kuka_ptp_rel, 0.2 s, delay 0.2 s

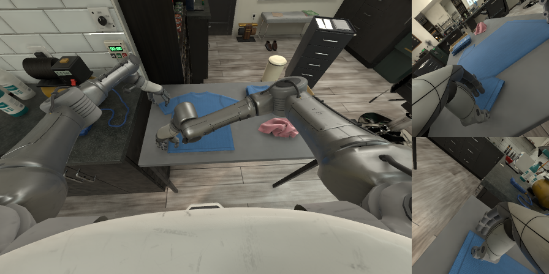R joints 71 23 -92 110 54 -42 21, 455 154 24, 0 -3 -100, 0 100 -3, 35, tips 14 25 134, 25 76 135, 6 76 135, -11 77 131. L joints 64 36 -54 45 111 -74 -81, 749 232 26, 0 -7 -100, 1 100 -7, 38, tips 14 -24 134, 25 -78 136, 6 -78 135, -11 -79 131. Torso joints 748. Base. Camera 127 -2 613, 54 -3 -84, -5 -100 0

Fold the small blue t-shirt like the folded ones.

R: PTP_REL {A1 -0.06, A2 -0.09, A3 -0.04, A4 -0.20, A5 0.00, A6 0.08, A7 -0.10}
L: PTP_REL {A1 0.03, A2 -0.19, A3 0.05, A4 -0.36, A5 -0.04, A6 -0.04, A7 -0.20}
